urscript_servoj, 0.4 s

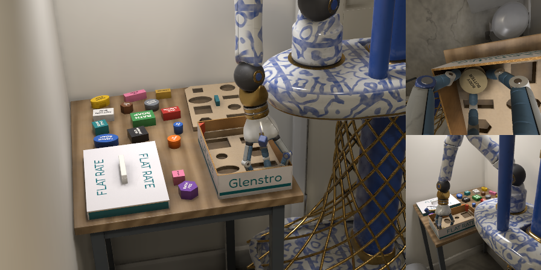R joints -33 42 15 124 17 14 66, 281 309 37, -14 19 -97, 76 -61 -23, 54, tips 0 -35 147, 31 18 147, -30 17 147. Torso joints 595. Base. Camera 656 1690 959, -13 -86 -50, -98 18 -5
servoj([-0.5710, 0.7360, 0.2532, 2.1659, 0.2941, 0.2379, 1.1562])
rq_move(158)
set_thumb([0.000, -0.035, 0.147])
set_index([0.031, 0.018, 0.147])
set_middle([-0.030, 0.017, 0.147])
set_torso([0.595])
set_base([0.000, 0.000, 0.0000])

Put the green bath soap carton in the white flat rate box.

servoj([-0.5665, 0.6931, 0.2515, 2.1769, 0.2952, 0.2699, 1.1588])
rq_move(153)
set_thumb([0.000, -0.036, 0.147])
set_index([0.032, 0.018, 0.147])
set_middle([-0.031, 0.018, 0.147])
